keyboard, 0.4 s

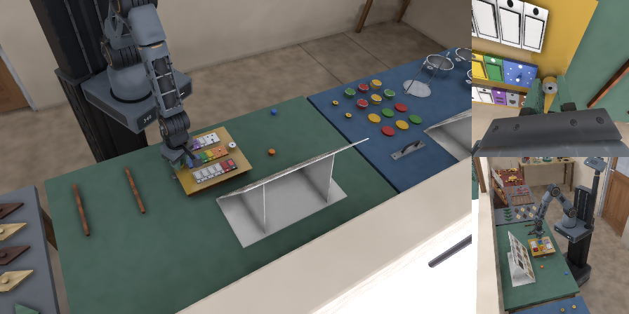R -136 843 646, 0 100 0, -58 0 -81, 25. Base. Camera 919, 5 78 63, 100 -6 0

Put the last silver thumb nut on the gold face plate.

> d1 k1 e51 x9
